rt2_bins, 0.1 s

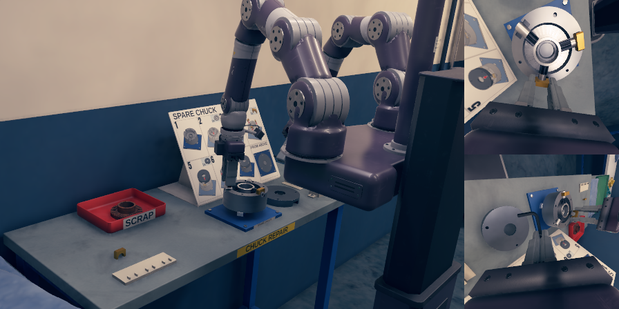R 388 -162 144, -2 71 -71, -1 71 71, 5. L 408 62 116, 0 0 -100, -88 48 0, 27. Base. Camera -486 1050 616, 64 -71 -30, -73 -68 7

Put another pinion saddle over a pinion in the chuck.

0 128 128 128 128 128 128 255 128 128 127 128 128 128 197 128 128 128
